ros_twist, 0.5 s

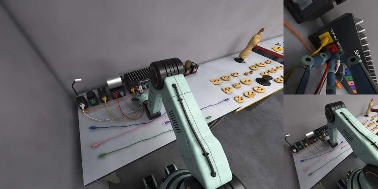R 612 -12 47, 98 3 -18, 12 -84 53, 2, tips 0 -8 148, 7 5 147, -9 6 147. Base. Camera 45 182 681, 62 -24 -75, -37 -93 0

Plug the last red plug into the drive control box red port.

twist: {linear: {x: 0.002, y: 0.002, z: 0.004}, angular: {x: 0.00, y: 0.00, z: 0.00}}
gripper: {position: 0.000}
thumb: {thumb_x: 0.000, thumb_y: 0.002, thumb_z: -0.002}
index: {index_x: 0.000, index_y: 0.000, index_z: 0.000}
middle: {middle_x: 0.003, middle_y: -0.002, middle_z: 0.000}
cmd_vel: {linear: {x: 0.000, y: 0.000}, angular: {z: 0.000}}
